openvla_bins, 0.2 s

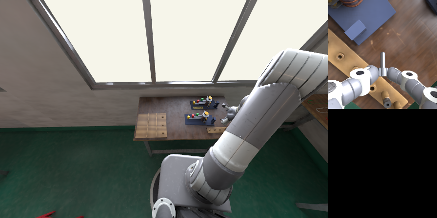R 483 88 861, -2 41 91, 71 -64 30, 10, tips 0 -17 175, 30 95 176, 0 16 177, -30 95 176. Base. Camera 1597, 0 -59 -81

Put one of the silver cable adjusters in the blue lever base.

127 129 131 138 106 114 0 128 128 128 128 128 128 128 128 128 128 128 128 128 128 128
